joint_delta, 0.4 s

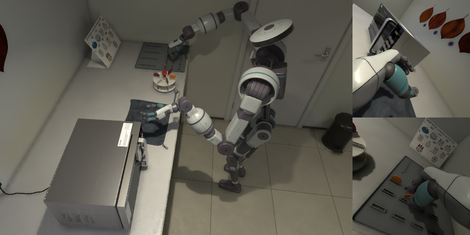R joints 121 55 -123 98 75 -39 38, 776 -298 75, 0 0 -100, 97 26 0, 0, tips 21 48 154, 35 66 155, 9 69 155. L joints 22 12 16 131 -19 -69 101, 648 480 191, 97 0 -26, 0 -100 0, 56, tips 21 -20 153, 34 -96 154, 9 -96 154. Torso joints 539. Base. Camera 40 1543 1439, 24 -64 -73, -93 -37 2

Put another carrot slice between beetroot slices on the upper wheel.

R540463532510586460423500t501513496i498492497m500495498 L501500500500500500500501t500499500i500500500m500500500 B500500500
